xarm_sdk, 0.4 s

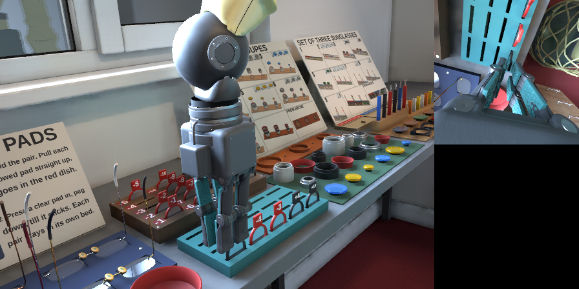R 490 125 37, 0 0 -100, -99 10 0, 13. Camera 198 463 294, 63 -72 -30, -77 -64 -8
arm.set_servo_cartesian([489.6, 124.6, 37.2, -179.9, -0.1, -95.8])
arm.set_gripper_position(97)

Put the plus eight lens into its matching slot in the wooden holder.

arm.set_servo_cartesian([489.7, 124.5, 38.1, -179.9, 0.0, -95.8])
arm.set_gripper_position(0)
